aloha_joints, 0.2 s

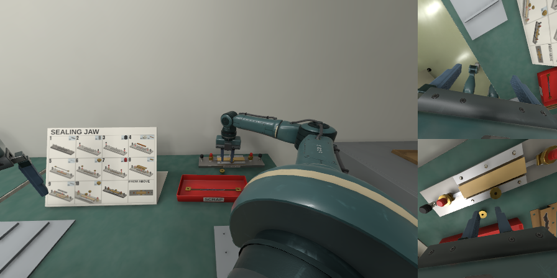R joints 24 89 -27 88 89 -88 57, 370 -569 899, -1 0 -100, -86 -52 1, 34. L joints 113 17 -92 79 -69 98 -117, 479 44 1088, 0 0 -100, 0 -100 0, 110. Torso joints 353. Base. Head -51 28. Camera 86 -71 1310, 55 -69 -47, -78 -63 0
[1.971, 0.293, -1.612, 1.378, -1.207, 1.716, -2.037, 1.00, 0.417, 1.552, -0.465, 1.529, 1.554, -1.528, 0.996, 0.31, 0.353, 0.000, 0.000, 0.000, -0.895, 0.484]

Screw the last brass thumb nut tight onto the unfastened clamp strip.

[1.971, 0.293, -1.612, 1.379, -1.207, 1.715, -2.036, 1.00, 0.412, 1.543, -0.467, 1.582, 1.543, -1.525, 0.635, 0.31, 0.353, 0.000, 0.000, 0.000, -0.894, 0.484]
